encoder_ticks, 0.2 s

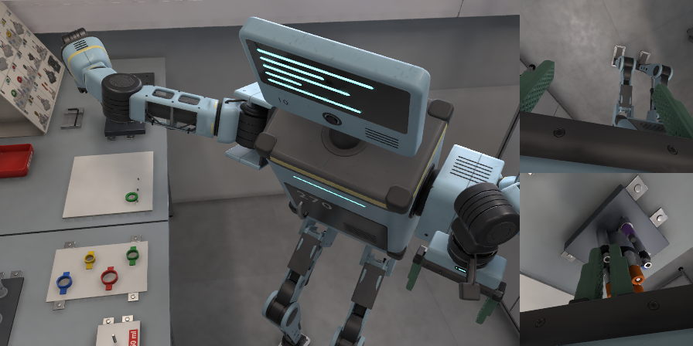R joints 134 60 80 58 71 96 141, 54 -806 87, -14 16 -98, -98 -17 12, 9. L joints 31 128 30 129 -43 85 -133, 319 292 244, 0 0 -100, 0 -100 0, 110. Torso joints 367. Base. Camera 909 260 951, -65 -38 -66, -53 85 3
3578,2732,2957,2707,2854,3136,3657,9,2396,3506,2384,3517,1560,3018,538,110,367,0,0,2048

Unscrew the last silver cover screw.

3611,2724,2961,2716,2826,3116,3384,0,2397,3506,2384,3517,1560,3019,538,110,367,0,0,2048
